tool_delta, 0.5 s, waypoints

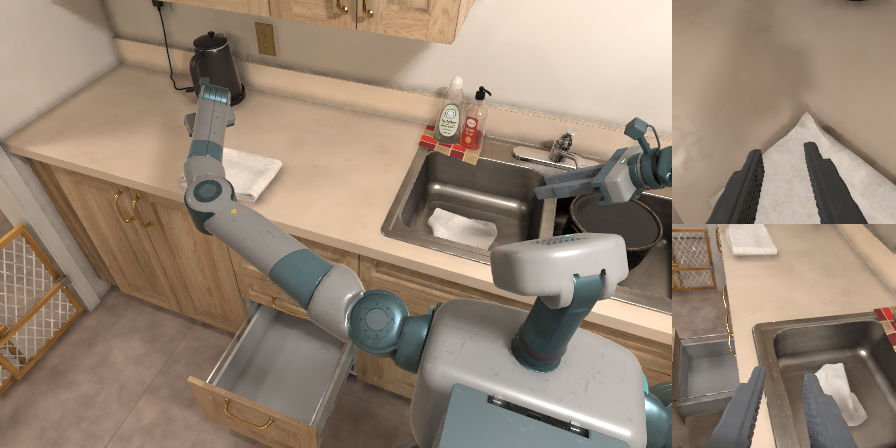R 414 627 716, -57 64 51, 67 0 74, 36. L -409 823 1173, -35 81 47, 85 7 52, 40. Camera 1834, -1 71 70, 100 2 0

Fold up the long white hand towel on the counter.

R500500500 L467444464471492565500
